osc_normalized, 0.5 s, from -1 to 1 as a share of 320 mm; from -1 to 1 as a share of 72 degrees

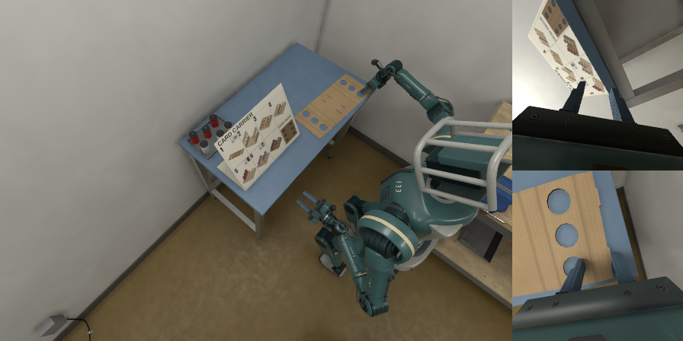R 543 -537 865, 36 0 -93, 0 -100 0, 48. L 361 203 850, 100 6 1, -3 67 -74, 45. Base. Camera 220 614 1975, 32 -29 -90, -70 -72 -2

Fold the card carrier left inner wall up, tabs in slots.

[-0.199, 0.235, -0.004, 0.001, 0.001, 0.070, 0.22, 0.000, 0.000, 0.000, 0.000, 0.000, 0.000, 0.19, 0.000, 0.000, 0.000]
